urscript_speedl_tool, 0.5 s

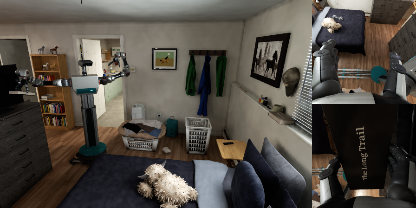R -1572 502 2094, -2 92 -40, -99 4 13, 113, tips 0 -67 146, 23 64 147, 0 64 147, -23 64 147. L -574 230 2556, -13 58 -80, -99 1 17, 126, tips 0 76 145, 23 -74 147, 0 -74 147, -23 -74 147. Base. Camera 1843, 0 30 96, 100 0 0

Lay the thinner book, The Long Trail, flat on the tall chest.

speedl(in_tool([-0.005, 0.083, 0.162, -0.06, -0.20, 0.00]), a=5) # right
rq_move(57) # right
set_thumb([0.000, 0.000, 0.000]) # right
set_index([0.000, 0.000, 0.000]) # right
set_middle([0.000, 0.000, 0.000]) # right
set_ring([0.000, 0.000, 0.000]) # right
speedl(in_tool([0.000, 0.000, 0.000, 0.00, 0.00, 0.00]), a=5) # left
rq_move(0) # left
set_thumb([0.000, 0.000, 0.000]) # left
set_index([0.000, 0.000, 0.000]) # left
set_middle([0.000, 0.000, 0.000]) # left
set_ring([0.000, 0.000, 0.000]) # left
set_base([0.000, 0.000, 0.000])
